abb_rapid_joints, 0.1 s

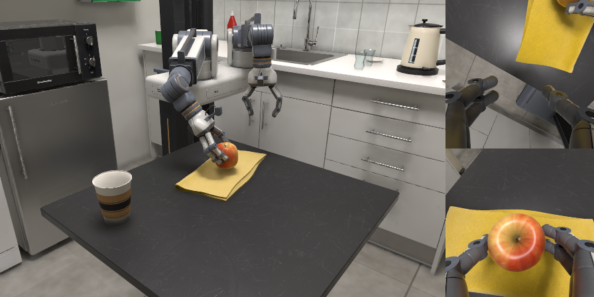R joints 55 81 21 41 -74 3, 448 -467 69, 60 24 -76, 38 -92 1, 66, tips 0 -45 145, 12 37 146, -12 38 146. L joints -49 97 164 -4 -94 76, 448 -270 155, 8 0 -100, -89 -45 -7, 60, tips 0 40 145, 12 -38 146, -12 -38 146. Torso joints 558. Camera 1082 -1249 518, -58 71 -39, 77 64 1
T_ROB_R: MoveAbsJ [54.7,80.7,20.8,40.8,-74.4,3.3], vmax, fine, tool0;
T_ROB_R: g_MoveTo 65.6;
T_ROB_R: Set_thumb [0.0,-45.3,145.2];
T_ROB_R: Set_index [11.5,37.2,146.3];
T_ROB_R: Set_middle [-11.5,37.6,146.3];
T_ROB_L: MoveAbsJ [-49.3,97.0,164.0,-3.5,-94.1,75.6], vmax, fine, tool0;
T_ROB_L: g_MoveTo 60.5;
T_ROB_L: Set_thumb [0.0,39.7,145.1];
T_ROB_L: Set_index [11.5,-38.2,146.3];
T_ROB_L: Set_middle [-11.5,-37.6,146.5];
Set_torso [558.1];

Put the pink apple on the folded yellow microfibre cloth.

T_ROB_R: MoveAbsJ [54.7,78.8,15.9,41.1,-73.1,2.2], vmax, fine, tool0;
T_ROB_R: g_MoveTo 50.7;
T_ROB_R: Set_thumb [0.0,-27.7,143.4];
T_ROB_R: Set_index [11.5,23.8,144.3];
T_ROB_R: Set_middle [-11.5,23.1,144.3];
T_ROB_L: g_MoveTo 60.8;
T_ROB_L: Set_thumb [0.0,40.0,145.0];
T_ROB_L: Set_index [11.5,-38.6,146.0];
T_ROB_L: Set_middle [-11.5,-38.0,146.6];
